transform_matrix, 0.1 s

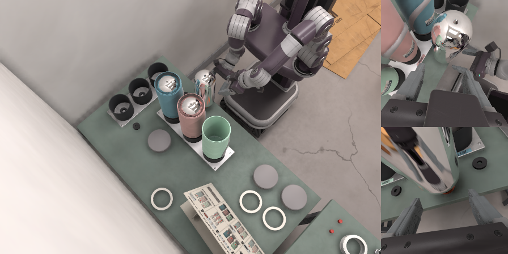R 401 -94 82, 76 5 -65, -7 -98 -16, 86. L 451 19 313, 18 -54 -82, -95 -32 0, 72. Base. Camera 996 411 1574, -22 -27 -94, -71 70 -4
right matrix: 0.651 -0.072 0.756 0.401 -0.171 -0.984 0.053 -0.094 0.740 -0.164 -0.652 0.082; gripper: 0.086
left matrix: 0.266 -0.946 0.185 0.451 -0.775 -0.323 -0.543 0.019 0.574 0.001 -0.819 0.313; gripper: 0.072
base: 0.000 0.000 0.000

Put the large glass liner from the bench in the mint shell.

right matrix: 0.712 0.038 0.702 0.400 -0.099 -0.983 0.153 -0.106 0.696 -0.178 -0.696 0.114
left matrix: 0.256 -0.949 0.184 0.452 -0.783 -0.315 -0.536 0.014 0.566 -0.006 -0.824 0.309
